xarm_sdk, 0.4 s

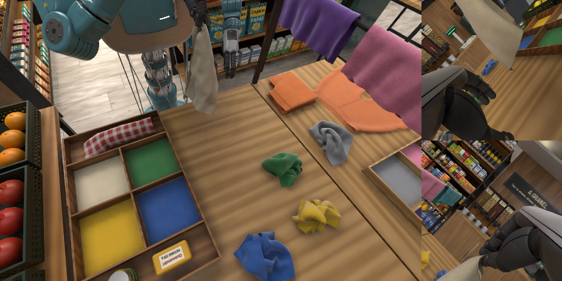R 493 46 1178, 60 14 -79, 77 18 62, 0, tips 11 40 125, 21 48 125, 4 51 126. L 371 204 912, 25 -10 -96, -90 34 -27, 60, tips 15 -9 124, 21 -84 125, 4 -84 125. Base. Camera 891 -125 1379, -47 25 -85, 42 91 4
right.set_servo_cartesian([492.5, 45.6, 1178.3, 141.9, 0.2, 103.4])
right.set_gripper_position(0)
right.move_thumb(11.0, 39.9, 124.7)
right.move_index(21.1, 47.8, 124.8)
right.move_middle(4.1, 51.2, 125.8)
left.set_servo_cartesian([371.4, 204.4, 912.5, -164.6, -0.4, -110.6])
left.set_gripper_position(530)
left.move_thumb(15.1, -9.0, 124.1)
left.move_index(21.0, -83.9, 125.2)
left.move_middle(4.1, -83.9, 125.1)
base.move(0.0, 0.0, 0.0)

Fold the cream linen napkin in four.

right.set_servo_cartesian([472.3, 49.5, 1181.8, 139.8, 0.1, 99.9])
right.set_gripper_position(1)
right.move_thumb(17.1, 63.9, 115.6)
right.move_index(19.2, 34.3, 118.4)
right.move_middle(4.7, 43.1, 121.7)
left.set_servo_cartesian([372.7, 200.5, 912.7, -163.1, -0.2, -114.6])
left.set_gripper_position(529)
left.move_thumb(15.2, -8.9, 124.1)
left.move_middle(4.1, -84.1, 125.1)
